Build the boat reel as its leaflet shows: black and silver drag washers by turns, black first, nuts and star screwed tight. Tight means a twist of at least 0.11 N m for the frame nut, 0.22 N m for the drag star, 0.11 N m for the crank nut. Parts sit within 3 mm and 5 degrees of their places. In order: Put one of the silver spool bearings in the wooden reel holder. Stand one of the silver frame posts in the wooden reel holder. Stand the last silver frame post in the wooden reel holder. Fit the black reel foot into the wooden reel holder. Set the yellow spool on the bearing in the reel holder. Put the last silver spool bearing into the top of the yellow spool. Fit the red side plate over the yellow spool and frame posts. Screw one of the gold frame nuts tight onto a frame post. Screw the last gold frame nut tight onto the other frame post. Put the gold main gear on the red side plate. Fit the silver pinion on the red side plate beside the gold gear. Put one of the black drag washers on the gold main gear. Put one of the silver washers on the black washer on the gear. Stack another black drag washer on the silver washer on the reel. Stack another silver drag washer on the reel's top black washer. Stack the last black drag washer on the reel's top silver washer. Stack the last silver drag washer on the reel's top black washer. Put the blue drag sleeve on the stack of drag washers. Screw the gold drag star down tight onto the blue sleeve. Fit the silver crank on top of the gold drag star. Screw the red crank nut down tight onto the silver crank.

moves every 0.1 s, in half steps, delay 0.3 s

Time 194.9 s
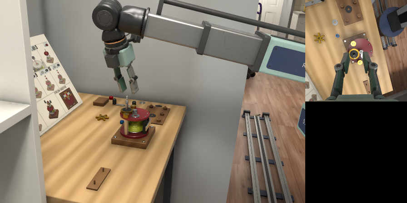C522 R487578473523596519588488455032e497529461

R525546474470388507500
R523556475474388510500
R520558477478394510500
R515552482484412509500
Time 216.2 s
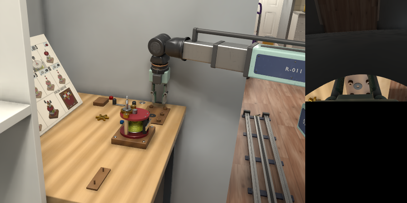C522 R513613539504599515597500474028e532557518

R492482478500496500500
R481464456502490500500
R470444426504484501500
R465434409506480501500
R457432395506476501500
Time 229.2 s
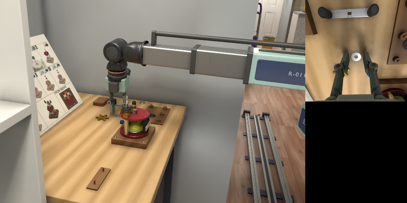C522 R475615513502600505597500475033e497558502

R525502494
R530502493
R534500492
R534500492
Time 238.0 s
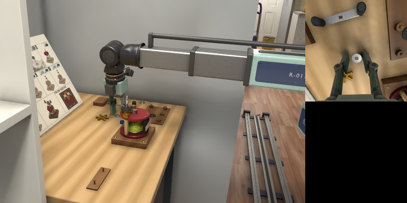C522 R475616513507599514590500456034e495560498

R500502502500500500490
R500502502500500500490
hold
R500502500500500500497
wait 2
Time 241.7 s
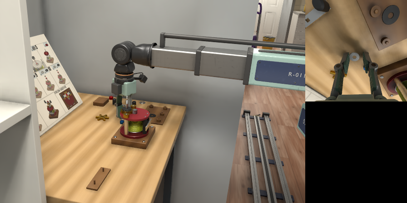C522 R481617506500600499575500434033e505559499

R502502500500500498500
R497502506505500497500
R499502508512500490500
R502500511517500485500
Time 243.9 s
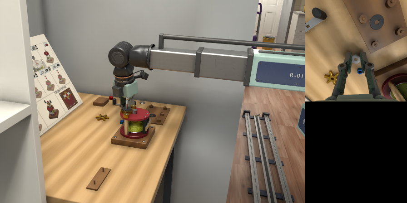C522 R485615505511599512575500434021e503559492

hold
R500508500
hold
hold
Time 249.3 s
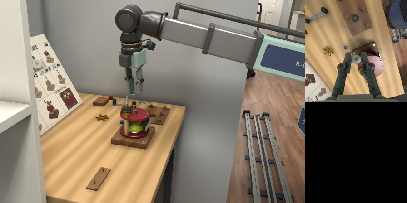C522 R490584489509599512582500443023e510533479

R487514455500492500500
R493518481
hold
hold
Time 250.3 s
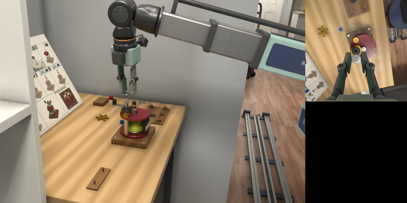C522 R486580473507599512587500451023e506528465

R500512502
R500514500
R500516500
R500514500
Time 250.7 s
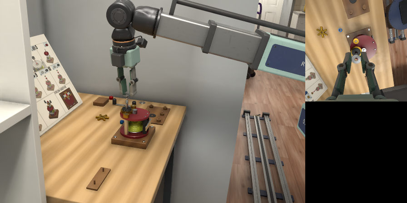C522 R486581474508599512587499452023e506529465

R500512500
R500508500
R500508500
R500506500
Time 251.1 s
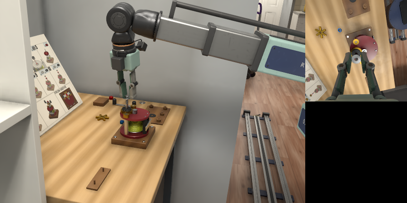C522 R486584474508599512587498451023e506531465

R500506502
R500506502
R500508502
R500508500
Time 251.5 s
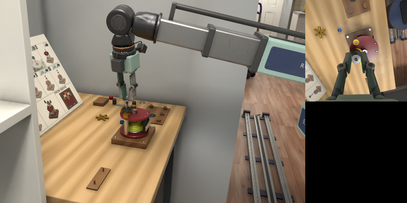C522 R486585474508599512587498451023e506533465

R500510500
R500512500
R500512500
R500514500
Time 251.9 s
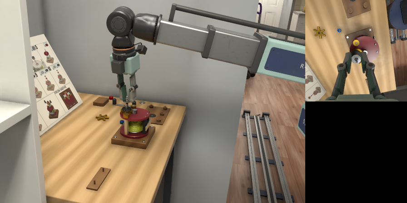C522 R486586474508599512587498451023e506534465

R500514500
R500514500
R500514500
R500512500
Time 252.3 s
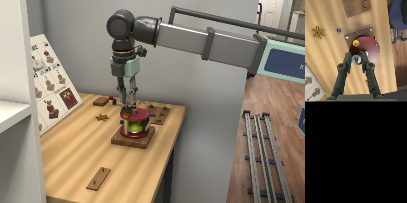C522 R486588474508599512587498451023e506535465

R500510500
R500508500
hold
hold
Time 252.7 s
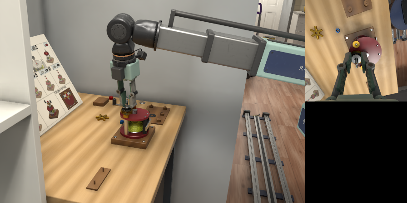C522 R486591474508599512587498451023e506538465

hold
R500500500500500500507
hold
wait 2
R500496500
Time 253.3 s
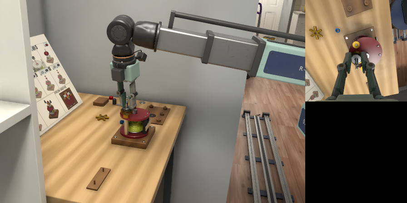C522 R486592474508599512587499451023e506538465

R498478500
R498460502
R503454509
R512464522498498500500
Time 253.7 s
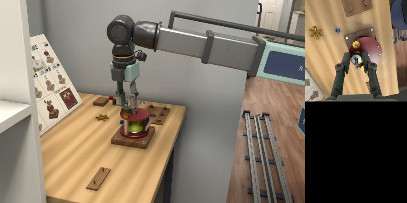C522 R486592474508599512587499451030e506538465

R524498549496496501500
R536532571493492503506
R542560584491490505500
R545572589489490506500
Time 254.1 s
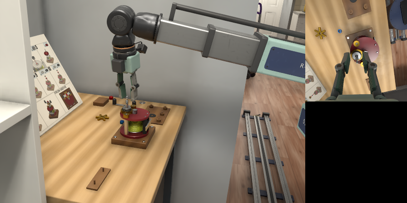C522 R486585476508599512588498452030e506532466

R549576592489490506500
R551576594491490507500
R549572590491492507500
R545564581493492505500
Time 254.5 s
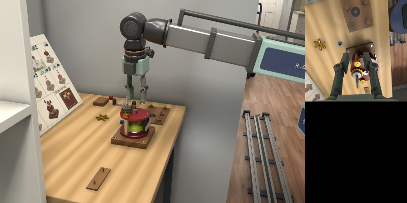C522 R493593489505600507590498456036e515539480

R535552565495494505500
R524538547497496504500
R514522525
hold
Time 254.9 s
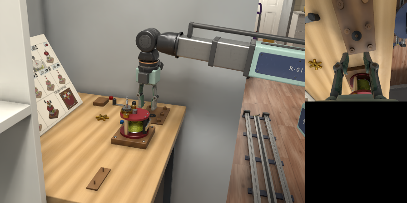C522 R502606505501600501592499462036e525550496

hold
R500500500
hold
hold
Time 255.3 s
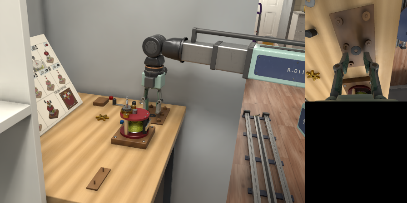C522 R506611511500600500593500463036e529554502

R500506498
R500514498
R500522498
R500526498
R498520498
R500514498
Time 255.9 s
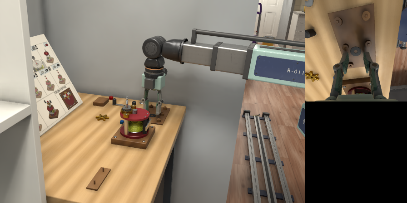C522 R506612511500600500593500463036e529555501

R507506497
R513502494
R522502492
R528500491
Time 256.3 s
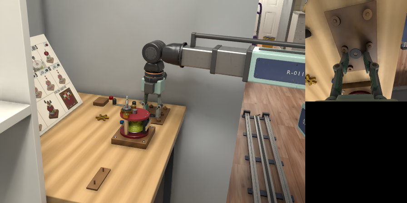C522 R506616510500600500593500463036e529558501

R532502489
R532502489
R532502489
R530502489
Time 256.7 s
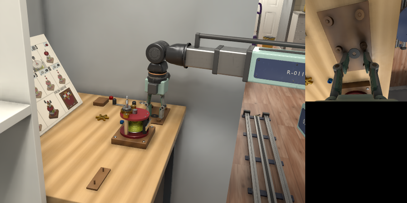C522 R510616509500600500593500463036e533558499

R524502492
R515502495
R504502499498498500500
R496502501496498499500
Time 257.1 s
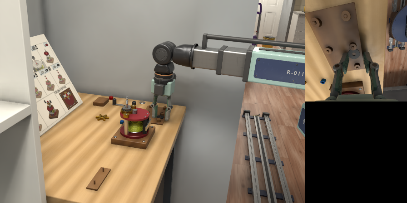C522 R515616507500600500593500463036e537558498

R494500501487500504500
R494500501479500506500
R496500501476500508500
R498500502481500507500
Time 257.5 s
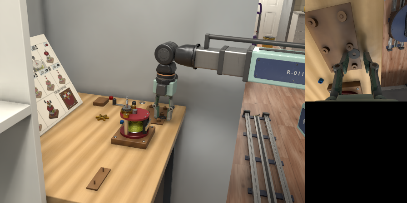C522 R516616507499600498593500464036e539558498

R498502500487500504500
hold
hold
hold
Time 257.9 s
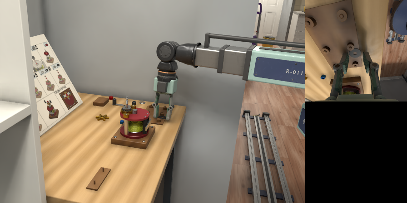C522 R515615507494599485593500463036e541559505

R498502500500500500488
hold
hold
hold
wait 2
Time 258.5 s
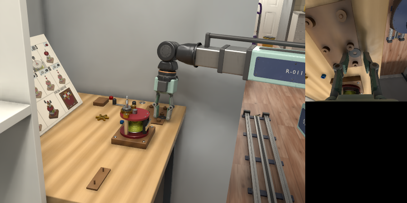C522 R515615507494599484593500463036e541559505

hold
R498502500
R498498498
R498496498
R498492500
R500486500
R500482500
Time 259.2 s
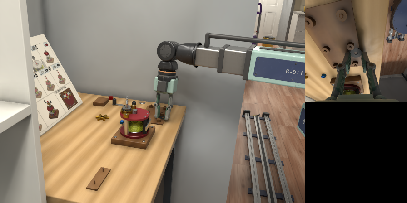C522 R515615507494599484593500463026e541558505

hold
hold
hold
hold
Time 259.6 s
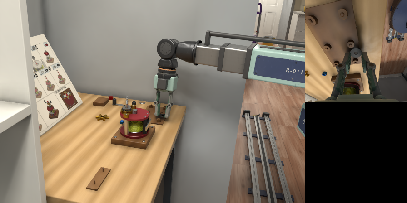C522 R515612507494599484593500463026e541557505

R490478490500496500500
R478456476500492500500
R464432459498488500500
R459422446498484500500
R450418437498480500500
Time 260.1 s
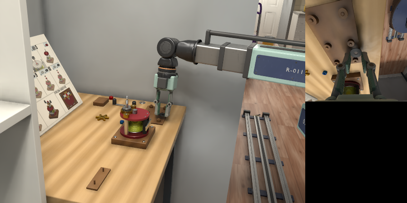C522 R515611506494599484593499464026e540555504

R445420432498476502500
R440424427498474502500
R438426422498474502500
R437428420496476499500
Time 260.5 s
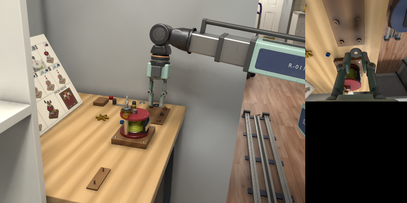C522 R508598498496599483596499473026e533545498

R437434420496476499500
R438446422496478499500
R442464427498480502500
R458490448498486502500
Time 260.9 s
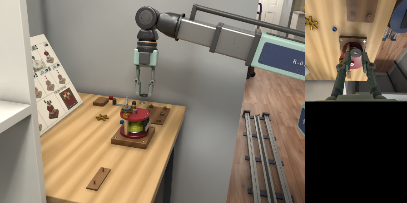C522 R497585484498598482599500488026e522533488

R475512471498490502500
R490518488
hold
hold
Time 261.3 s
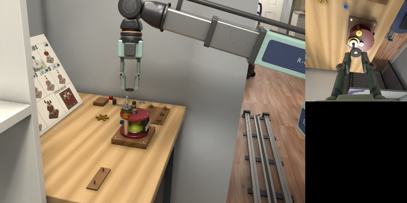C522 R487577472500598480600500500026e510527479

hold
hold
R502500500504502501500
R502500500508502501500
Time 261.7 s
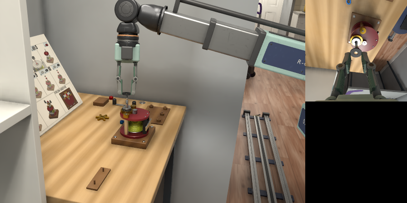C522 R485580470500598480600500503026e509529478

R502506500508500501500
R500510500
R500514502
R500514500
R500514500
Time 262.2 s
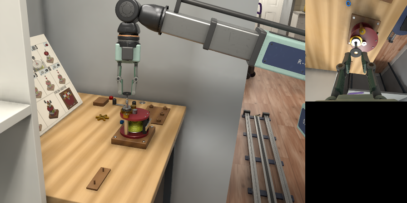C522 R486580471500599483600501502026e510529476

R500514500
R500512500
R500510502
R500508500
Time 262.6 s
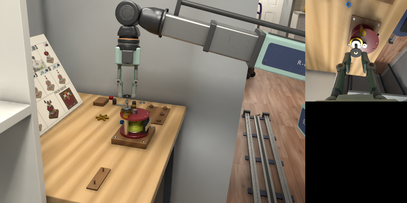C522 R486582471500599483600501502026e510531476

R500506500
R500506498
R500506500
R500506500
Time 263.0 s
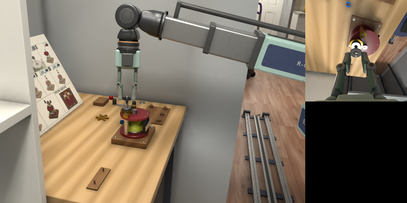C522 R486584471500599483600501502026e510532476

R500508500
R500510500
R500512500
R498512500
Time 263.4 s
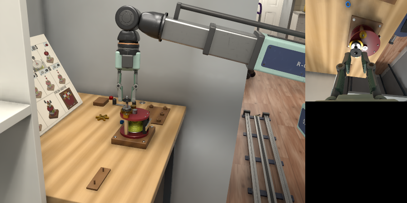C522 R486585471500599483600501502026e510533476

R500512500
R500514500
R500514500
R500514500
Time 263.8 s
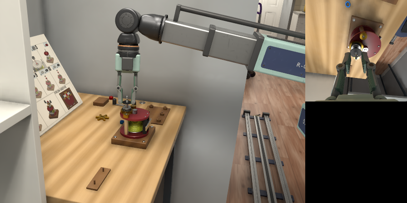C522 R486587471500599483600501502026e510535476

R500512500
R500508500
R500506500
hold
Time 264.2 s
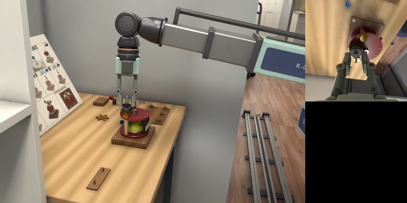C522 R486590471500599483600501502026e510537476

R500502500
hold
hold
hold
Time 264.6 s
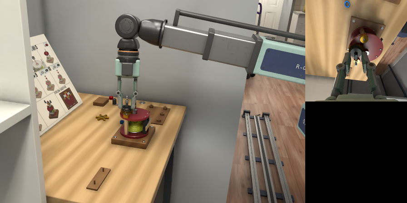C522 R486591471500599483600501502026e510538476

R500500500500500500507
hold
hold
hold
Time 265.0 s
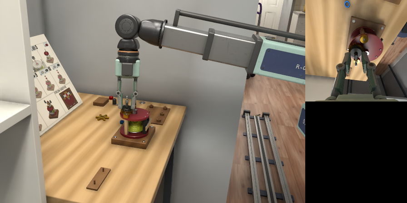C522 R486591471500599483600501502026e510538476

R500486500
R500462500
R500446512502500500500
R502446533504500499500
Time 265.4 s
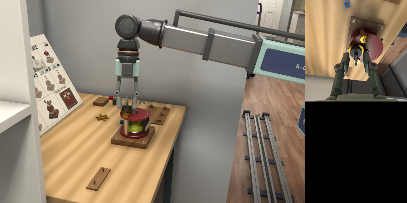C522 R486591471500599483600501502033e510538476

R507470564510500500500
R514504596516500501500
R518532617520500499500
R519548627522500500500
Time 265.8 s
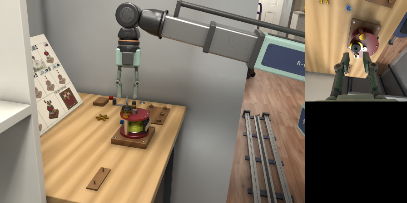C522 R486582476500599486600501502033e510530479

R516552629524500500500
R519554627526498500500
R517556627526498500500
R515556626528498501500
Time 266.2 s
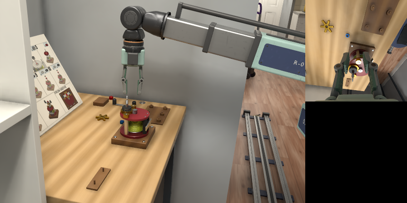C522 R489588494500600497600500502033e512534488

R512558628526500500500
R512558628526500500500
R513556626524500502500
R514554620522500502500
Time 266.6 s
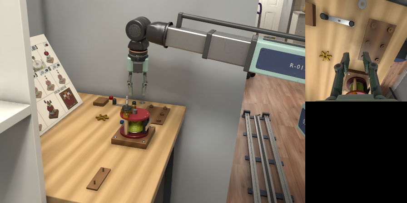C522 R492598517500599512600500503033e515542500

R513546600518500501500
R510536573514498500500
R509522544
hold
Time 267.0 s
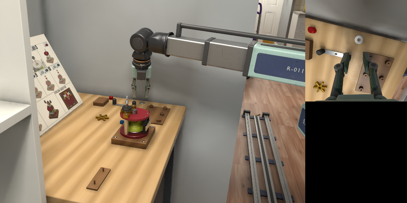C522 R495608539499597526600500503033e517552512

hold
hold
hold
R499508504500496500500
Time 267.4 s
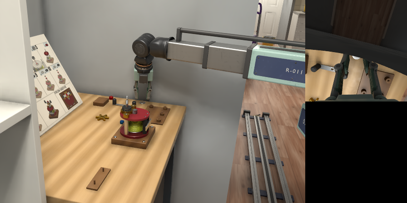C522 R496612546499595530600500504033e519557518

R501514508500490500500
R501520508
R501522504
R500518500500498500500
R498512500
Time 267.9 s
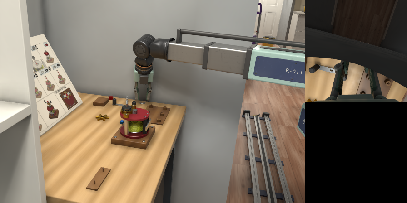C522 R496613547498595530600500507033e519558518

R492506499498500500500
R486504498496500499500
R478502498492500499500
R470504499488500500500
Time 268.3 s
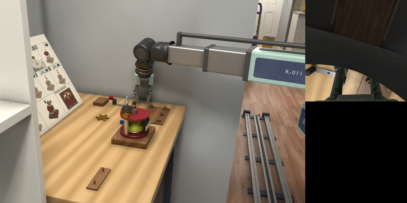C522 R496616547498595530600500509033e520561519

R466502498488500500500
R464502498488500498500
R464502496486500498500
R464502496486500500500
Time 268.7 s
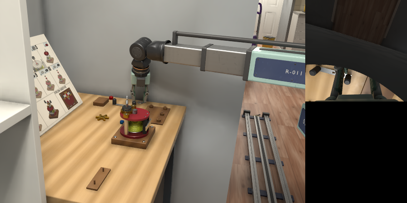C522 R492616547498597525600500509033e516561521

R466504496486500500500
R466504496488500500500
R466504496486500498500
R464504496486500500500
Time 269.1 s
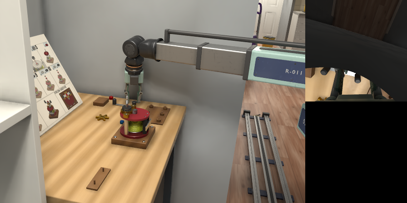C522 R486616547499598517600500509033e509560525

R464504496488500500500
R468504497492500501500
R474506500
R482506499
